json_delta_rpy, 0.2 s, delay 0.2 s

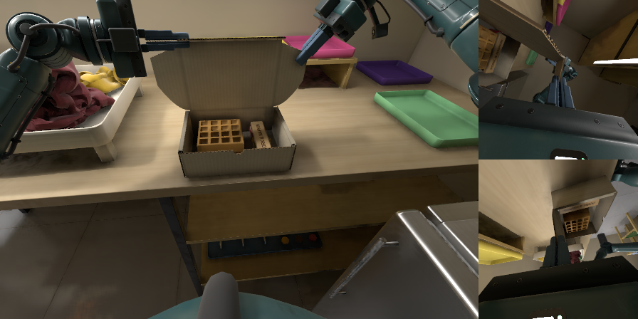R 606 -180 196, 2 61 -79, -100 1 -1, 2. L 556 69 246, 33 -94 -7, 25 1 97, 2. Base. Head -4 42. Camera 113 -6 343, 74 -5 -67, -7 -100 0

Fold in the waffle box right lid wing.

{"right": {"grip": 0.00}, "left": {"position": {"x": -0.2, "y": -0.1, "z": -4.5}, "rotation": {"roll": 0.2, "pitch": -6.9, "yaw": 0.5}, "grip": 0.00}}
